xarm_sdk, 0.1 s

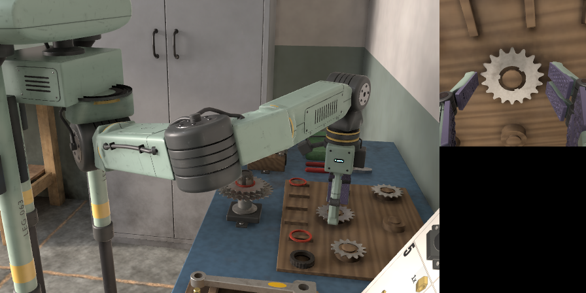R 690 125 26, 0 0 -100, 0 100 0, 87. Base. Camera 733 -738 459, -31 89 -34, 95 32 0
arm.set_servo_cartesian([690.0, 125.2, 26.5, 179.9, 0.0, 179.9])
arm.set_gripper_position(614)
base.move(0.0, 0.0, 0.0)

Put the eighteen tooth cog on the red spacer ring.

arm.set_servo_cartesian([690.4, 124.3, 26.4, 179.9, 0.0, 179.8])
arm.set_gripper_position(451)
base.move(-0.1, -0.1, 0.0)
